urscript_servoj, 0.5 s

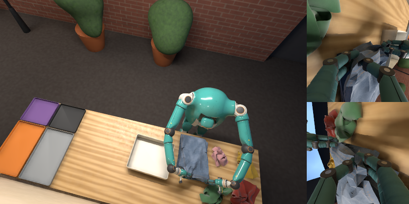R joints 69 30 -46 42 -67 71 -91, 610 -59 904, 2 80 -61, 17 -60 -78, 0, tips 0 -8 146, 12 3 147, -12 7 147. L joints 79 37 -71 43 -49 66 -84, 615 85 906, 2 -71 -71, -3 -71 71, 0, tips 0 8 146, 12 -5 146, -12 -8 147. Torso joints 486. Base. Camera 833 -421 2483, -48 -6 -87, -22 97 5
servoj([1.2057, 0.5311, -0.7973, 0.7355, -1.1678, 1.2411, -1.5898]) # right
rq_move(255) # right
set_thumb([0.000, -0.008, 0.146]) # right
set_index([0.012, 0.003, 0.147]) # right
set_middle([-0.012, 0.007, 0.147]) # right
servoj([1.3717, 0.6371, -1.2471, 0.7466, -0.8569, 1.1507, -1.4718]) # left
rq_move(255) # left
set_thumb([0.000, 0.008, 0.146]) # left
set_index([0.012, -0.005, 0.146]) # left
set_middle([-0.012, -0.008, 0.147]) # left
set_torso([0.486])
set_base([0.000, 0.000, 0.0000])

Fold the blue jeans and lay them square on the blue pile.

servoj([1.2095, 0.5093, -0.7928, 0.6946, -1.1613, 1.2438, -1.6204]) # right
set_thumb([0.000, 0.018, 0.130]) # right
set_index([0.012, -0.018, 0.135]) # right
set_middle([-0.012, -0.015, 0.136]) # right
servoj([1.3686, 0.6264, -1.2448, 0.7174, -0.8546, 1.1625, -1.4881]) # left
set_thumb([0.000, -0.021, 0.128]) # left
set_index([0.012, 0.015, 0.135]) # left
set_middle([-0.012, 0.015, 0.135]) # left
